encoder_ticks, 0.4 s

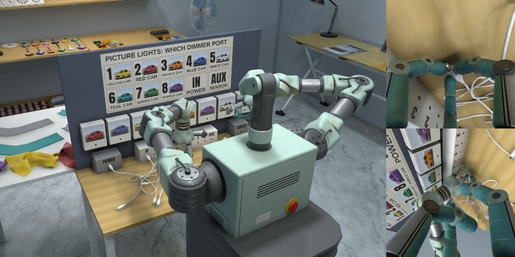R joints 138 73 -124 136 -119 55 76, 471 -248 250, 68 38 -63, -73 44 -52, 33, tips 0 28 103, 20 11 146, -20 11 146. L joints 93 -8 -109 51 -103 92 -149, 578 -74 22, 0 0 -100, -100 -4 0, 14, tips 0 16 132, 12 -7 132, -13 -8 132. Torso joints 283. Base. Camera -667 623 924, 76 -45 -47, -51 -86 0
3618,2882,642,3601,695,2678,2909,33,0,28,103,20,11,146,-20,11,146,3104,1960,811,2626,874,3094,358,14,0,16,132,12,-7,132,-13,-8,132,283,0,0,2048

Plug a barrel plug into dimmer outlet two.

3618,2881,642,3601,695,2678,2909,33,0,28,103,20,11,147,-20,11,146,3117,1963,813,2625,879,3106,358,11,0,14,131,11,-5,131,-12,-7,131,283,0,0,2048
